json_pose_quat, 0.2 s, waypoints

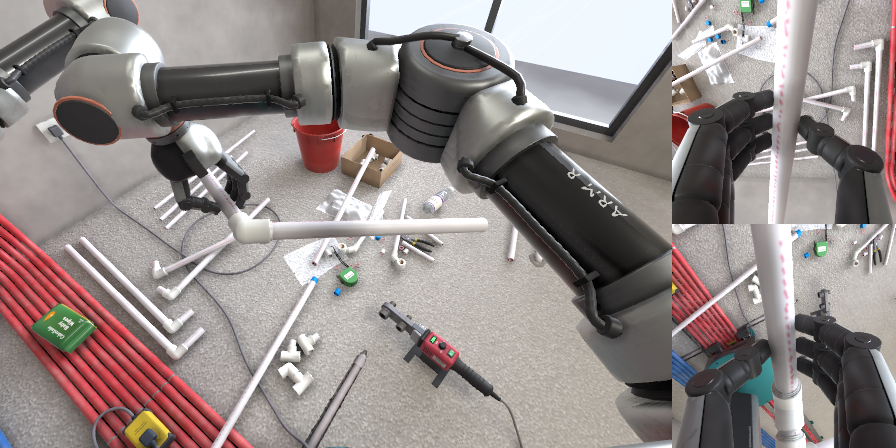R 524 150 733, 11 -20 -97, 51 -83 22, 19, tips 0 -20 144, 23 16 147, 0 16 147, -23 16 147. L 763 296 730, 11 -20 -97, -51 83 -22, 18, tips 0 20 144, 23 -16 147, 0 -16 147, -23 -16 147. Base. Head -5 48. Camera 129 -7 1093, 67 -6 -74, -9 -100 0
{"right": {"position": [0.524, 0.150, 0.733], "rotation": [0.110, 0.956, 0.271, 0.026], "gripper": 0.019, "thumb": [0.000, -0.020, 0.144], "index": [0.023, 0.016, 0.147], "middle": [0.000, 0.016, 0.147], "ring": [-0.023, 0.016, 0.147]}, "left": {"position": [0.763, 0.296, 0.730], "rotation": [0.026, -0.271, 0.956, -0.110], "gripper": 0.018, "thumb": [0.000, 0.020, 0.144], "index": [0.023, -0.016, 0.147], "middle": [0.000, -0.016, 0.147], "ring": [-0.023, -0.016, 0.147]}, "base": [0.000, 0.000, 0.000], "head": [-0.089, 0.838]}

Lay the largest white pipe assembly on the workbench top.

{"right": {"position": [0.524, 0.150, 0.757], "rotation": [0.111, 0.954, 0.277, 0.027], "gripper": 0.005, "thumb": [0.000, 0.004, 0.134], "index": [0.023, -0.001, 0.139], "middle": [0.000, 0.000, 0.140], "ring": [-0.023, 0.000, 0.140]}, "left": {"position": [0.762, 0.296, 0.753], "gripper": 0.005, "thumb": [0.000, -0.004, 0.133], "index": [0.023, 0.002, 0.139], "middle": [0.000, 0.002, 0.139], "ring": [-0.023, 0.000, 0.141]}}
